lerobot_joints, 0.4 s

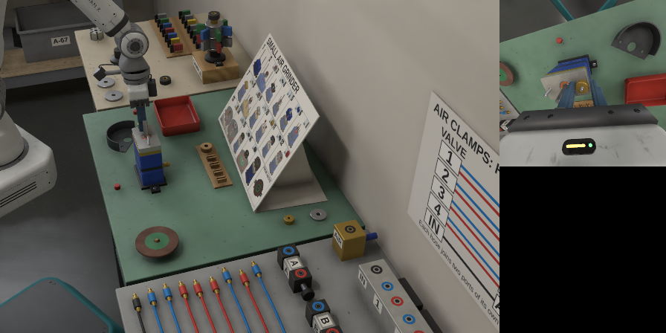R joints 34 12 132 -9 35 11, 357 -222 145, -3 -8 -100, 61 79 -8, 30. Torso joints 544. Base. Camera -528 -1378 1128, 59 52 -62, 67 -74 1
{"j1.pos": 33.8, "j2.pos": 12.1, "j3.pos": 132.4, "j4.pos": -8.7, "j5.pos": 34.8, "j6.pos": 10.8, "grip.pos": 27, "t1.pos": 544.0, "forward.pos": 0.0, "left.pos": 0.0, "turn_left.pos": 0.0}

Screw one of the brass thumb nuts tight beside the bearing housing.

{"j1.pos": 33.9, "j2.pos": 12.3, "j3.pos": 132.2, "j4.pos": -8.3, "j5.pos": 35.1, "j6.pos": -39.0, "grip.pos": 27, "t1.pos": 544.0, "forward.pos": 0.2, "left.pos": 0.0, "turn_left.pos": 0.0}
